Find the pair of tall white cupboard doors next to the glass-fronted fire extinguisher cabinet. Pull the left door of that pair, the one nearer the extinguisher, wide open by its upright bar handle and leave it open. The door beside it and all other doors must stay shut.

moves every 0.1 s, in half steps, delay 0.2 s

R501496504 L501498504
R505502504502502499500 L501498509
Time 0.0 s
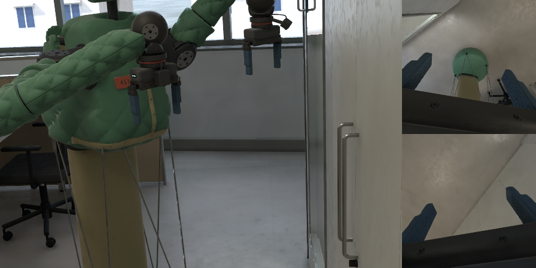C516 R472590616500600500576500565110e357588613 L545583709500600500424500435110e566483826

R512508504507506496496e506500498 L502498518e522522500
R519516504513512494500e502494499 L506498530e536538517
R528520505516516492495e502490499 L511498541e546552529
R538528506521520488500e500488500 L512498550e549556537
R542532505524524486496e500490500 L512498557e551562543
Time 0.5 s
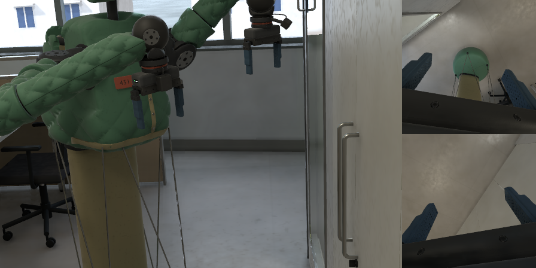C516 R474593616503600506579494560102e357587613 L546583712500600500424500435110e569486830

R544536501527526487500e504510499 L511498560e539554546
R544536501527526487496 L512496557e524540546
R544538501528526484500 L510496558
R544538501528526484497 L511498560
R544536501528526484500 L511498560
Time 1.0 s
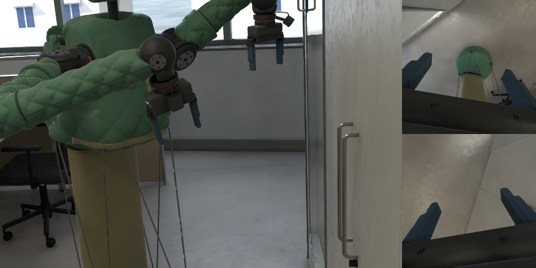C516 R486602616517595526588473538094e356587613 L549583726500600500424500435110e578499845

R547536502528526484496 L511496560
R546534500526524485500 L511498555
R548536499527526487496 L511498548
R545534499527526487500 L509498538
R547536498528526484496 L506498530
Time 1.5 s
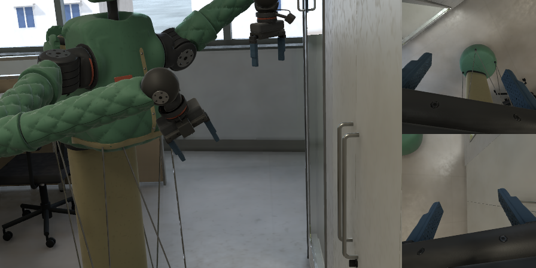C516 R498612616537583542589456509083e356598614 L552583740500600500424500435110e579506862

R544532497528526484500 L501498519
R545536499528526484497
R544534497526526485500
R545536496527526487496
R544534494527526487500e518546509
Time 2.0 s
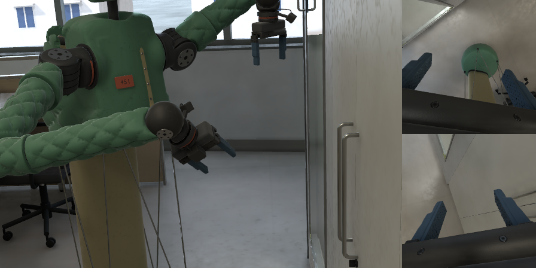C516 R510622615557565550581447477076e357609616 L553583745500600500424500435110e579510869

R543532495526526485496e515548512
R545532496528526484500e516552513
R545534496528526484496e520558515
R544532494526526485500
R540532492526526485496
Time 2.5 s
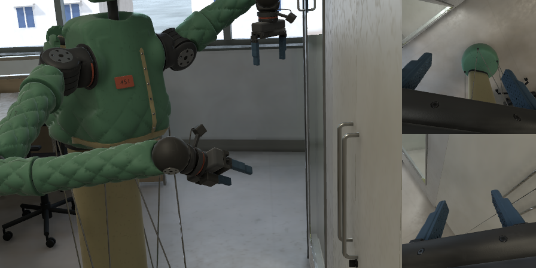C516 R522631614575545548566447446064e359621619 L553583745500600500424500435110e579510868

R543532493527526487500
R543534493529528485497
R543532493528526484500
R542536491526526485500
R544534490527528487500
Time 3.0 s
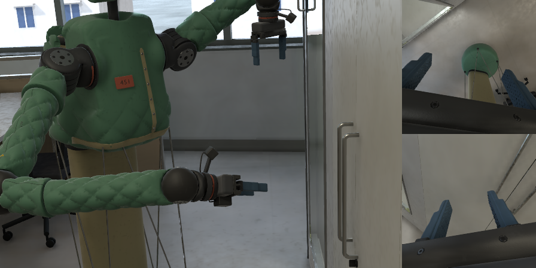C516 R533640611589524538545457422057e362634624 L553583745500600500424500435110e579510868

R542534491527528487500
R539532490528526484500
R539532490528526484503
R541536489528526484500
R541534489526526485495
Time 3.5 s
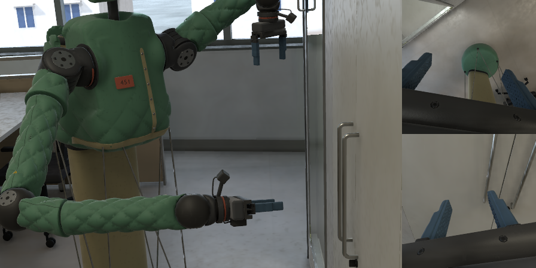C516 R545650608598505520520474406057e368650632 L553583745500600500424500435110e579510868

R537534490525524488500
R532528490522522490500
R524520493518518490500
R515514494513514491500
R508508497508510494500
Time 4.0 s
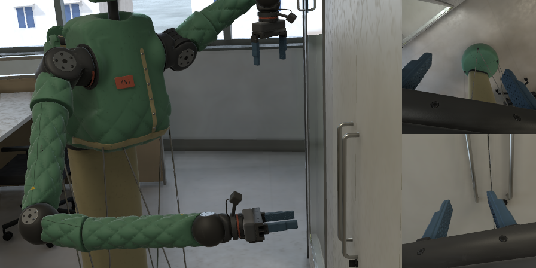C516 R555659606600493499498495400055e378667643 L554583745500600500424500435110e579510868

hold
hold
hold
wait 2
R496494501 L494494502
R494492502
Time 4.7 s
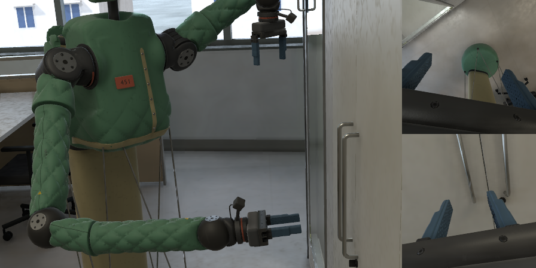C516 R557661605599490493493500400055e382673649 L553583746500600500424500435110e579510868

hold
L496496501
hold
R502498499
R522494497
R547492498500500500494
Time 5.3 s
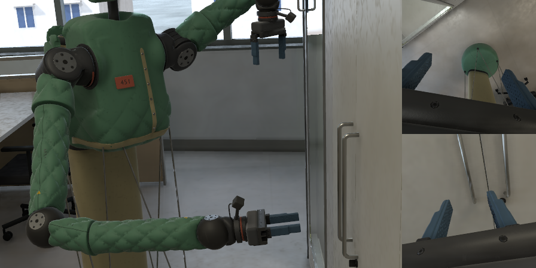C516 R556660605599490493493500400055e381673648 L553583746500600500424500435110e579510868

R571488498
R582488496500500500484
R580488494
R568488493500500500493
R550488495
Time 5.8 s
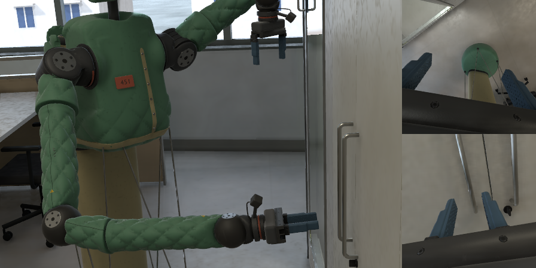C516 R570659604599489493493500400039e395671648 L553583746500600500424500435110e579510868

R538490499500502500493
R523494499 L496496501
R518494498
hold
R503496501
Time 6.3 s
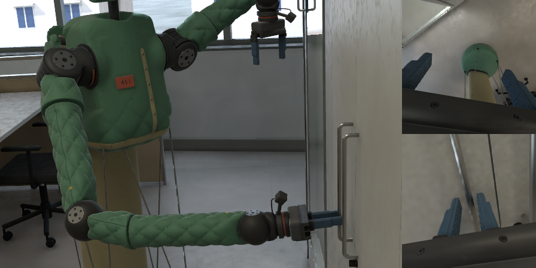C516 R583658603599489493493500400025e409669650 L553583746500600500424500435110e578510868

hold
R496496501500500500475
hold
hold
hold
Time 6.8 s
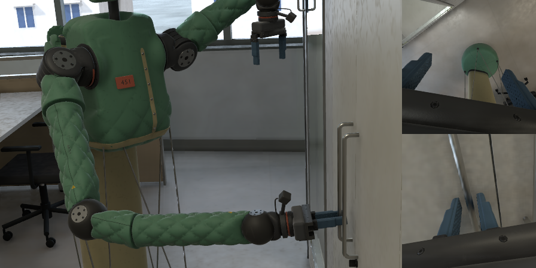C516 R585658603599490492492500400025e411669650 L553583746500600500424500435110e578510868

hold
hold
R493494504
R485494506500502500500
R471496507500506500500
R453494512500510500500
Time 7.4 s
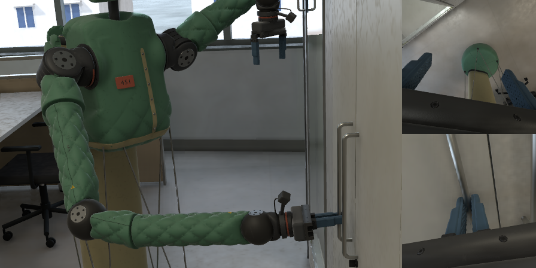C516 R584658603599490492492500400010e410669650 L553583746500600500424500435110e578510869

R434494516500514500500
R416494523500518500500
R404494529499522498500
R396494536499524498500
R395494544500526500500
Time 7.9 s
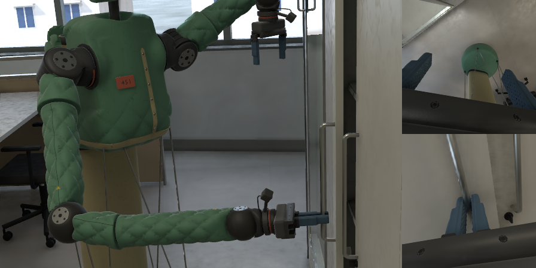C516 R572658605598490480480500402010e395668645 L553583746500600500424500435110e578510869

R395494552500528500500
R398494557500528500500
R401494564500526500500
R408494567500526500500
R411496572499528498500
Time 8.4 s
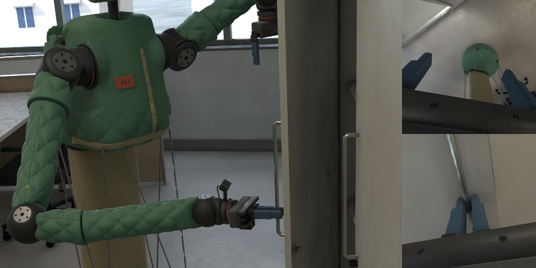C516 R544658616589490456456500410010e369666643 L553583746500600500424500435110e579510869

R414496577499528498500
R418496582499528498500
R423496586500528500500
R428496590500528500500
R433496594500528500500
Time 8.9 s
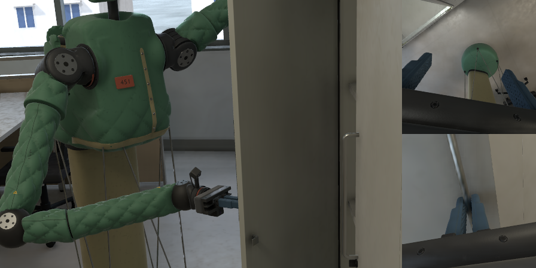C516 R521658635575490435434500425010e355674652 L553583746500600500424500435110e579510868

R438496597500528500500
R445496600500528500500
R451496603500528500500
R455496608500528500500
R461496611500528500500
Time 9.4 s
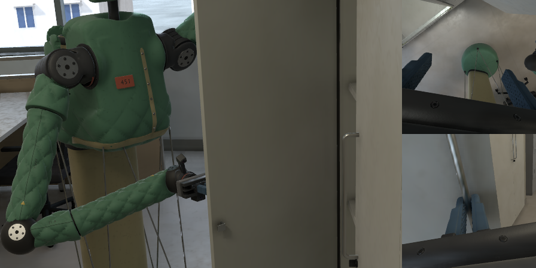C516 R504658659555490417417500444010e355689670 L553583746500600500424500435110e579510868

R465496613500528500500
R472496616500530500500
R478496611500528500500
R486496597500524500500
R491496583500520500500
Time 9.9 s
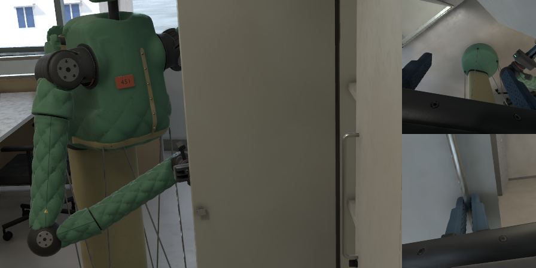C516 R494658688531489406405500468010e366705697 L553583746500600500424500435110e579509868

R493496568502516499500
R494496552503514501500
R496496537500510500500
R496496522500506500500
R495496511
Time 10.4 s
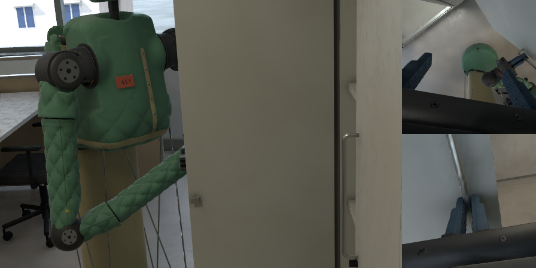C516 R492658708515489402401500485010e377712718 L553583746500600500424500435110e578509867

hold
hold
R494496502500500500514
R494496502500500500512
hold
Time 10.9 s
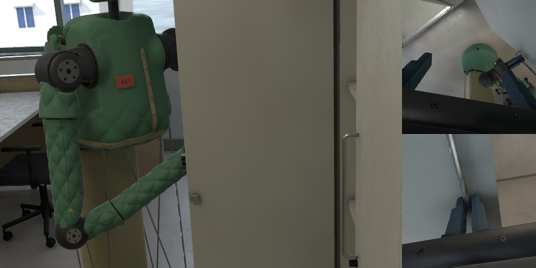C516 R493658711512489401401500488010e379713721 L553583746500600500424500435110e578509867

hold
hold
R498498508497500499500
R496496522494500499511
R496496537492500498500
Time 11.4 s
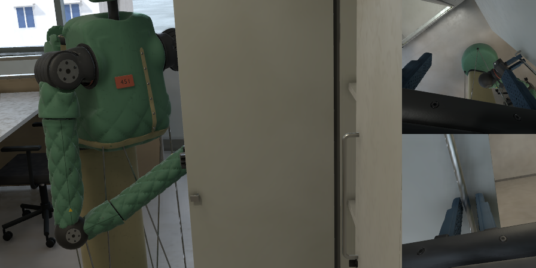C516 R492657711512489401401500488022e378713721 L553583746500600500424500435110e579509867

R495494547487500499540
R501494555484500498533
R509492557483500497540
R514494553484500498533
R514494546486500497523
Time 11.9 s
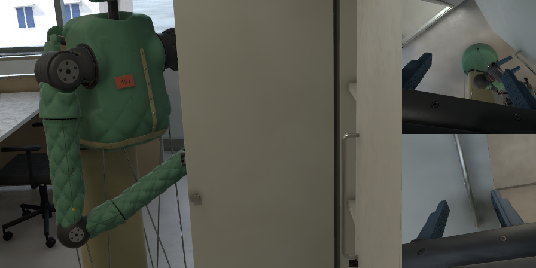C516 R492657722512479403401500488076e379713724 L553583746500600500424500435110e579509867

R510496537489500498500
R505494525492500498500
R502496513
hold
hold
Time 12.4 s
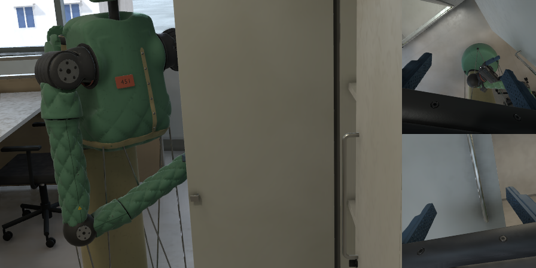C516 R496656732512469406401500488110e384714728 L553583746500600500424500435110e579509867

hold
hold
hold
hold
hold
